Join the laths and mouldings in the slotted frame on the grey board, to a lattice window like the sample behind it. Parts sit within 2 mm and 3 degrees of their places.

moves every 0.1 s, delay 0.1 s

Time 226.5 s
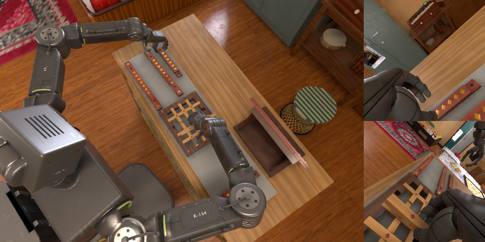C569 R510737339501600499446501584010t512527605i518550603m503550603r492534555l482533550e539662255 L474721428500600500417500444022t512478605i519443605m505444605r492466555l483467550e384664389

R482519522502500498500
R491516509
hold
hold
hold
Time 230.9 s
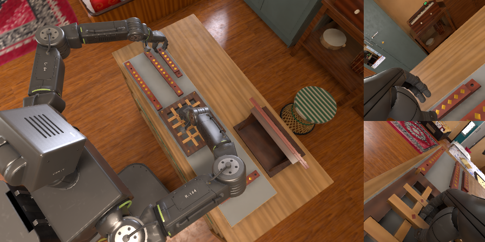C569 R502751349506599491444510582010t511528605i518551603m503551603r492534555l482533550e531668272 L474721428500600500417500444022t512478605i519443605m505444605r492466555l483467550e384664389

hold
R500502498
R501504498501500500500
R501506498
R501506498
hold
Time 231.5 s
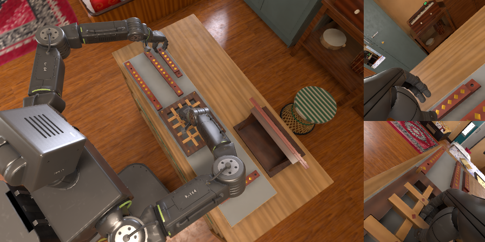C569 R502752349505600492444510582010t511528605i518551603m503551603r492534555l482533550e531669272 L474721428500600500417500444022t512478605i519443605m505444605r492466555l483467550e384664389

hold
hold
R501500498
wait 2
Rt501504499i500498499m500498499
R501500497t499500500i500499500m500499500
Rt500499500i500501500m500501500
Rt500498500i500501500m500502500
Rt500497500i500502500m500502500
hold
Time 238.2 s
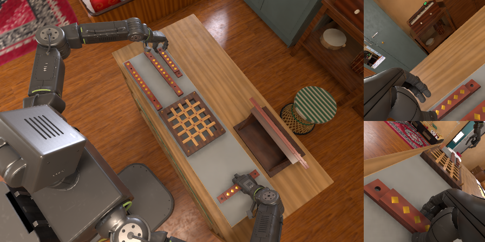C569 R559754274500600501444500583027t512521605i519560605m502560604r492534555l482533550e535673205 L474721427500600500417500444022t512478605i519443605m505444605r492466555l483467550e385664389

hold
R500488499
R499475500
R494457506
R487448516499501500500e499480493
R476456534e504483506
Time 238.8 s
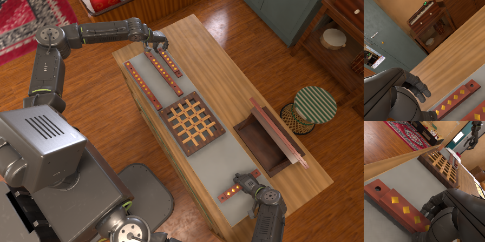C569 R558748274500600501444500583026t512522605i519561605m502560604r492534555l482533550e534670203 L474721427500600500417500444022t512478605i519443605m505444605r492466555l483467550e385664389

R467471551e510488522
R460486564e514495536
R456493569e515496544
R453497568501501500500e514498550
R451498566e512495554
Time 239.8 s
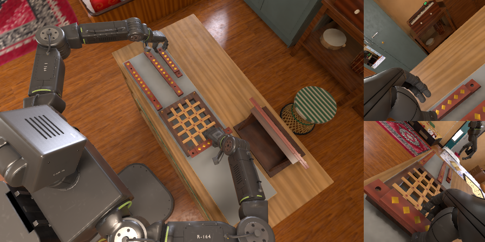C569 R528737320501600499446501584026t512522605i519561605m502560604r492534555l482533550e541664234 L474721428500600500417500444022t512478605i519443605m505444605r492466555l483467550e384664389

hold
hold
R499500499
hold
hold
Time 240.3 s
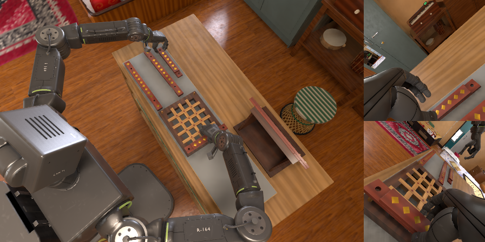C569 R525740324500600500446500584026t512522605i519561605m502560604r492534555l482533550e541666238 L474721427500600500417500444022t512478605i519443605m505444605r492466555l483467550e384664389

R499504499500499500500
R498508498499499499500
R498510497
R499508498
R499507499
R500507499e499503506
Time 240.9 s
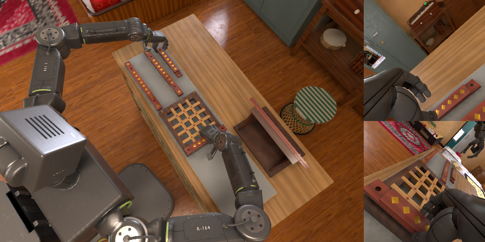C569 R524743323501600499445502584026t512522605i519561605m502560604r492534555l482533550e541667239 L474721428500600500417500444022t512478605i519443605m505444605r492466555l483467550e384664389

Le504500501
hold
hold
hold
hold
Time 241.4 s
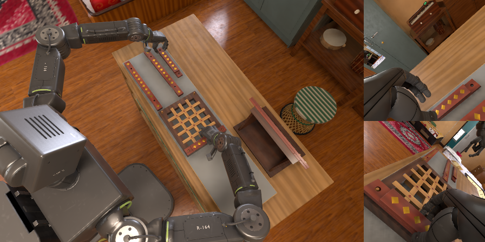C569 R525745323501600499445502584026t512521605i519560605m502560604r492534555l482533550e541669239 L474721428500600500417500444022t512478605i519443605m505444605r492466555l483467550e385664389

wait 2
R499501499499500500500
R498504498
R498506499e499501506
R499507499e499502506 Le502500501
R499506499500500499500
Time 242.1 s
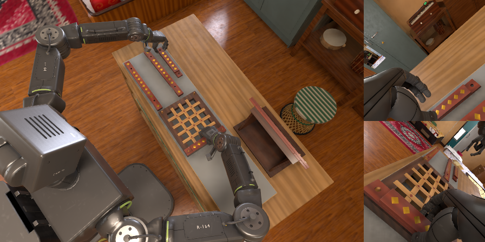C569 R524747323501600498445503584026t512521605i519560605m502560604r492534555l482533550e541669240 L474721428500600500417500444022t512478605i519443605m505444605r492466555l483467550e384664389

R499505499
R499502499
hold
hold
Rt500504500i500498500m500498500 Lt500505500i500495500m500494500
Rt501500500i500499500m500499500 Lt500508500i500491500m500491500
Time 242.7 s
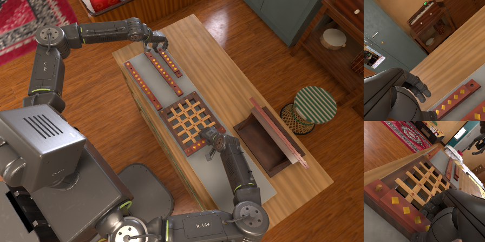C569 R524748323502600498445503584026t511521605i519560605m502560604r492534555l482533550e541669241 L474721427500600500417500444022t512478605i519443605m505444605r492466555l483467550e384664389

Rt500499500i500501500m500501500
Rt500498500i500502500m500502500
Rt500498500i500503500m500503500 Lm500498500
Rt500497500i500503500m500503500
Rt501492499i500506500m501506500
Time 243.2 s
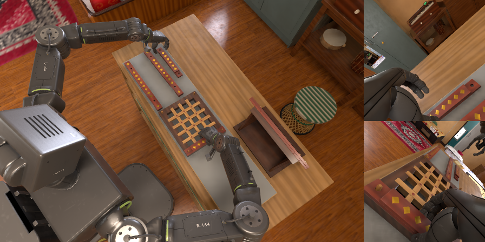C569 R524748323502600498445503584032t511519606i519563605m502563604r492534555l482533550e541669241 L474721428500600500417500444039t512486605i520434605m505435605r492466555l483467550e384664389

Rt501494499i501504501m502504501
Ri501501500m502502501
Rt500499499i501498500m502499500
R499497499m501498500
R499493499t500501500m501499500
R499485497
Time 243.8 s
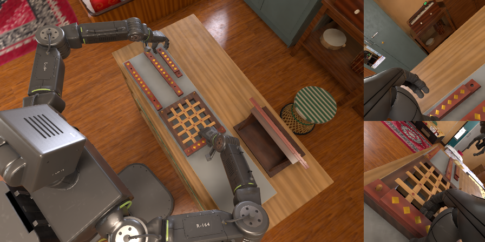C569 R524748323502600498445503584041t512513604i520565605m505566605r492534555l482533550e541669241 L474721428500600500417500444039t512486605i520434605m505434605r492466555l483467550e384664389

R501476495501500501500
R508465487502502501500 L501504500
R517457474502505502500 L504512502
R527454458502509501500 L508526505
R534457444501512501500 L512539508
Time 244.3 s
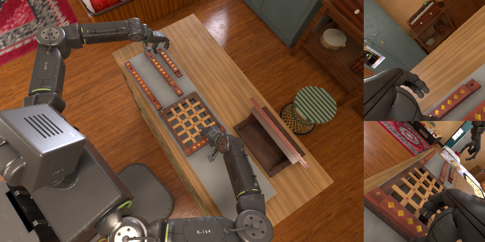C569 R526738320501600499447501585039t512513605i520565605m505566605r492534555l482533550e541664233 L474723428500600500417500444039t512486605i520434605m505434605r492466555l483467550e385665389

R537463437500514501500e486487432 L515548511500500500500
R537468436500514501500e481490434 L517552512
R532474444499512501500 L516548511
R526480456499509501500 L513538510
R517487471499506501500 L508525507
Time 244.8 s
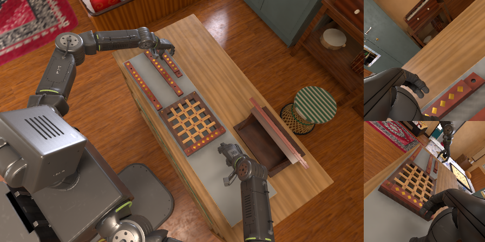C569 R541722296500600501464499593039t512513605i520565605m505566605r492534555l482533550e536659205 L480742432499600499417499444039t512486605i520434605m505434605r492466555l483467550e397674389

R509494484 L504513504
hold
R500499498
hold
hold
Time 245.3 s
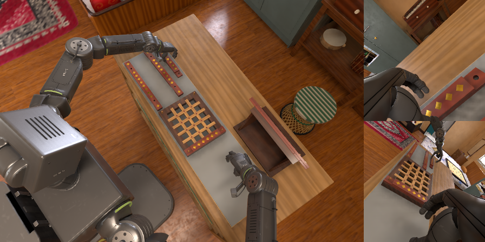C569 R546719289500600500469500595039t512513605i520565605m505566605r492534555l482533550e533660199 L483748435500600500417500444039t512486605i520434605m505434605r492466555l483467550e402678388

hold
hold
hold
L499498499
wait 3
L497505500e503500499
L495510500
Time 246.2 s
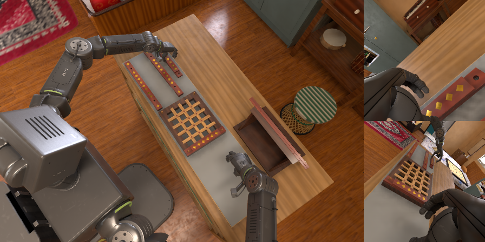C569 R546719289500600500469500595039t512513605i520565605m505566605r492534555l482533550e533660199 L483748434500600500417500444039t512486605i520434605m505434605r492466555l483467550e402678388

L495514500
L496514500
L498512500
L499508500
L499505500
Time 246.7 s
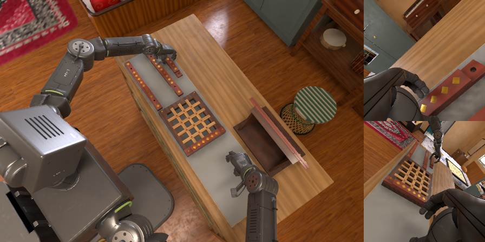C569 R546719289500600500469500595039t512513605i520565605m505566605r492534555l482533550e533659199 L481753435500600500417500444039t512486605i520434605m505434605r492466555l483467550e403680387

L499502499
hold
hold
hold
Lt501494500i499502500m499502500
Lt501492500i500504500m499504499
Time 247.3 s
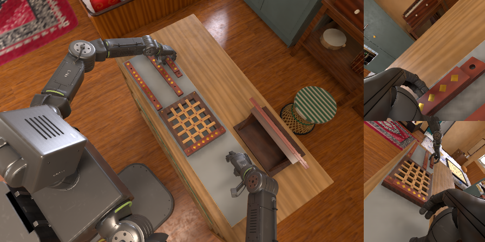C569 R546719289500600500469500595039t512513605i520565605m505566605r492534555l482533550e533659199 L481755435500600500417500444039t512486605i519434605m505434605r492466555l483467550e403680387

Li500504500m499504499
Lt501492499i500504499m499504499
Lt500492499i500504499m499504499
Lt499492499i500504499
Lt499492499m499504499
hold
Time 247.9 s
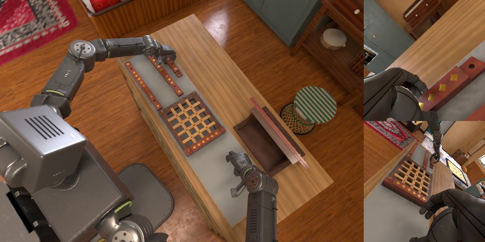C569 R546719289500600500469500595039t512513605i520565605m505566605r492534555l482533550e533659199 L481755435500600500417500444027t513478605i519439605m503439604r492466555l483467550e403680387

Lt499492499
hold
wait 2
L499489501
L498476501500501499500
L499458495500505499500
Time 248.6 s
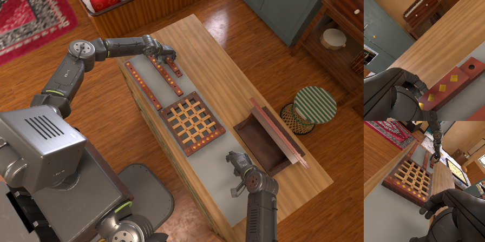C569 R546719289500600500469500595039t512513605i520565605m505566605r492534555l482533550e533659199 L481753435500600500417500444026t512478606i519439605m503439604r492466555l483467550e403680387

L500448484500511500500
L504455467500522500500
L507470453500532500500e487488503
L510485445499539500500
L511493443499542500500
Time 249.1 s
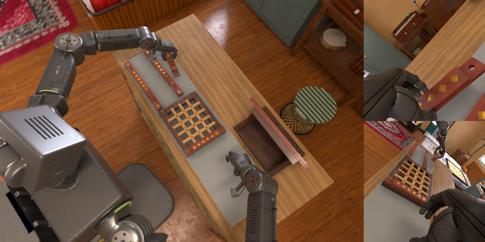C569 R546719289500600500469500595039t512513605i520565605m505566605r492534555l482533550e533659199 L483737425500600501405500468026t512478606i519439605m502439604r492466555l483467550e395673389

L511497440499543500500
L510498438499544500500
R499499499 L510498436499544500500
L510498435499544500500
L511498436499544500500e523507497
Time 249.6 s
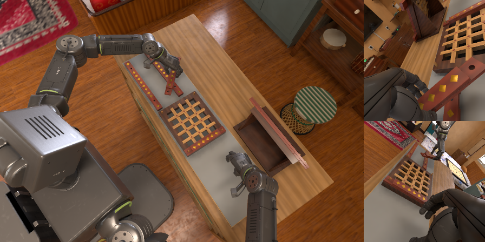C569 R546719289500600500469500595039t512513605i520565605m505566605r492534555l482533550e533659199 L488736400500600500404499528026t512478606i519439605m502439604r492466555l483467550e396675388

L512498437499543500500e529506496
L512499441499541500500e533505495
L510503447499537500500
L507510459499529500500
L505514472499519500500
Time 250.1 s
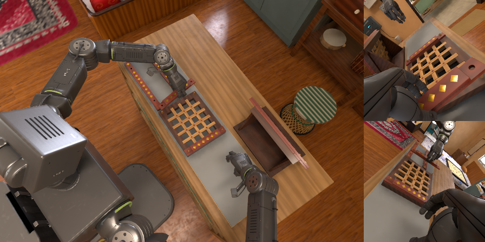C569 R546719289500600500469500595039t512513605i520565605m505566605r492534555l482533550e533659199 L493736376500600500436499576026t512478606i519439605m502439604r492466555l483467550e406678387

L502512485499510500500
hold
L499502498
hold
hold
L500503501501500500500
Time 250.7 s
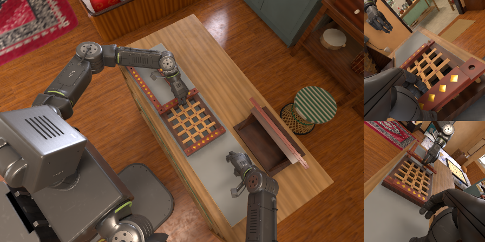C569 R546719289500600500469500595039t512513605i520565605m505566605r492534555l482533550e533659199 L494740371500600500446500584026t512478606i519439605m502439604r492466555l483467550e411681385

L500507502503500501500
L500509502
L499509502
L499508501
L499507500
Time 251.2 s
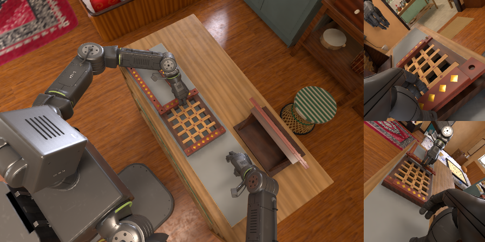C569 R546719289500600500469500595039t512513605i520565605m505566605r492534555l482533550e533659199 L494743372498600502446497584026t512478606i519439605m502439604r492466555l483467550e412682385

hold
hold
L499500500
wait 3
L499502500
L499506500
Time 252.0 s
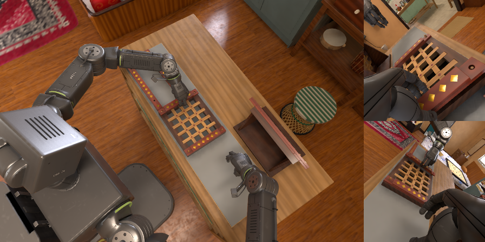C569 R546719289500600500469500595039t512513605i520565605m505566605r492534555l482533550e533659199 L494745372499600502446497584026t512478606i519439605m502439604r492466555l483467550e413683384

L499508500500499500500
L499509500
L499506500
L498504499
hold
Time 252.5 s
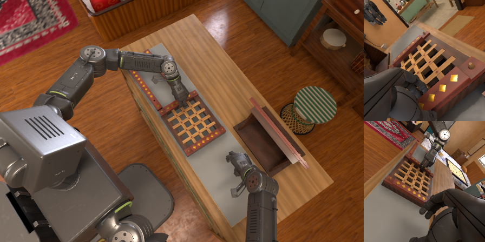C569 R546719289500600500469500595039t512513605i520565605m505566605r492534555l482533550e533659199 L494748372498600502445497583026t512478606i519439605m502439604r492466555l483467550e413684384

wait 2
L499500500
Lt500494499i500502499m500503499
Lt500498500i500501500m500501500
L499500499t500501500i500499500m500499500
Lt500501500i500499500m500499500
L500499499t500502500i500498500m500498500
L499496499t500502500i500497500m500497500
L498491499t500507499i500494500m500494500
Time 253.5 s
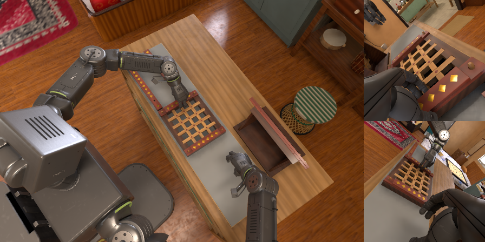C569 R546719289500600500469500595039t512513605i520565605m505566605r492534555l482533550e533659199 L494749371498600502445497583030t512480606i520438605m502437604r492466555l483467550e413685384

L496482503499497499500t501508499i500495501m501495501
L494474508498493498500t501506499i500498501m502498501e487487507
L490474519498482498500i500501501m502501501e476485509
L485479530498471499500t501500500i500503500m502503500e466486509
L482488539499462499500t500499500e462487508
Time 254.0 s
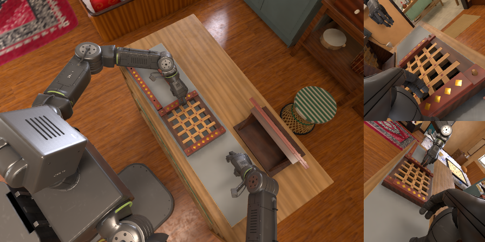C569 R546719289499600500469500595039t512513605i520565605m505566605r492534555l482533550e533660199 L493742374500600501439499579042t512488605i520433606m504433605r492466555l483467550e409681386

L480494543499458499500
L480499545500456499500
L479500546500455500500
L479500546500455500500
L479499545500455500500
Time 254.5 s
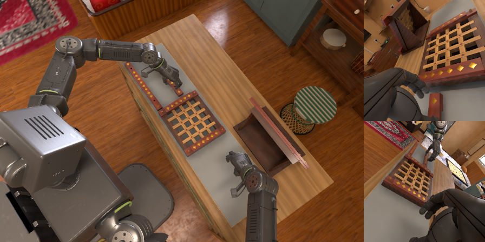C569 R546719289500600500469500595039t512513605i520565605m505566605r492534555l482533550e533659199 L485739392500600500405500531039t512487605i520435605m505435605r492466555l483467550e393676388

L480501544500455499500
L481503542501456499500e488493500
L481509541501457500500
L482514538501461500500
L487519529501471500500
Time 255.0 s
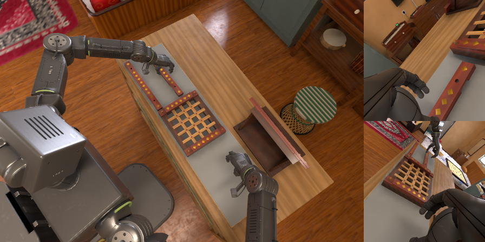C569 R546719289500600500469500595039t512513605i520565605m505566605r492534555l482533550e533659199 L477740410500600499405500467039t512487605i520435605m505435605r492466555l483467550e385673388

L492522518501482500500
L496517508501491500500
hold
hold
hold
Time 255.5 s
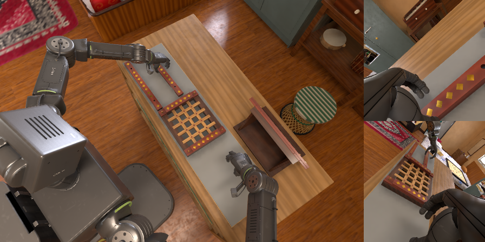C569 R546719289500600500469500595039t512513605i520565605m505566605r492534555l482533550e533659199 L474747418501600500418501443039t512487605i520435605m505435605r492466555l483467550e386676388

L499500499
hold
hold
L500506501500500501500
L500512503499500501500
L500515503
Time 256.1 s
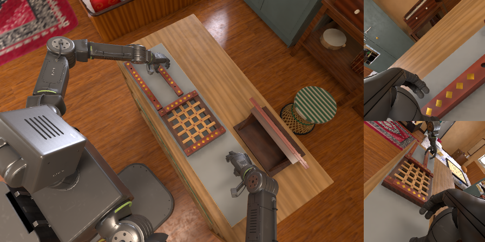C569 R546719289500600500469500595039t512513605i520565605m505566605r492534555l482533550e533659199 L474749419500600500418500443039t512487605i520435605m505435605r492466555l483467550e386676388

L499514502
L499511501
L498508500
L499505499
hold
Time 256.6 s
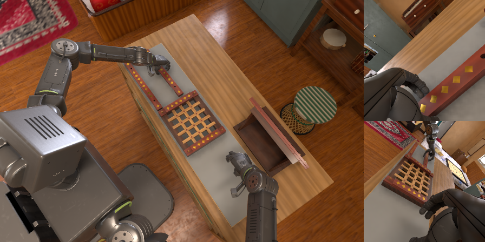C569 R546719289500600500469500595039t512513605i520565605m505566605r492534555l482533550e533659199 L473754419500600499418499443039t512487605i520435605m505435605r492466555l483467550e388679388

hold
hold
Lt501492500i498503500m498503500
Lt500493501i500502501m498503501
Lt501491500i500505500m498505499
Lt501490499i501506499m499505498
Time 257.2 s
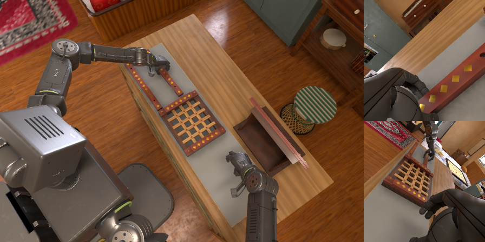C569 R546719289500600500469500595039t512513605i520565605m505566605r492534555l482533550e533659199 L474754419500600499418499443032t513482605i519437606m504437606r492466555l483467550e388679387

Lt500490498m500505498
Lt499490498i499505499m500505498
Lt498489498i499505499
hold
hold
hold
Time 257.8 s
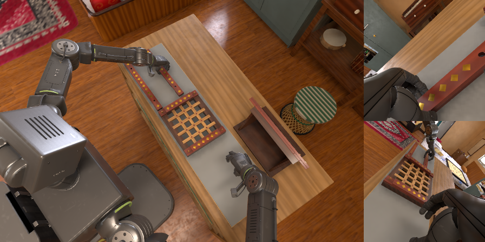C569 R546719289500600500469500595039t512513605i520565605m505566605r492534555l482533550e533659199 L474754419500600499418499443026t512478605i519440605m503440604r492466555l483467550e388679387

L499489500
L500478500
L505461496
L511452488e498481503
L523457472e508484503
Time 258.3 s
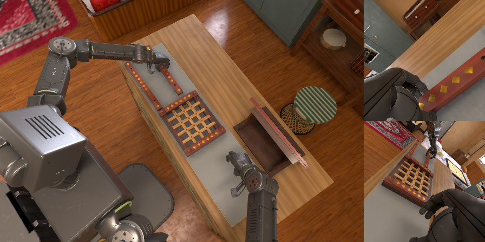C569 R546719289500600500469500595039t512513605i520565605m505566605r492534555l482533550e533659199 L474747419500600500418500442026t511478605i519440605m503439604r492466555l483467550e387677388

L534470456501501500500e522490503
L545485445
L552493442500501500500
L554496442
L554497443500502499500
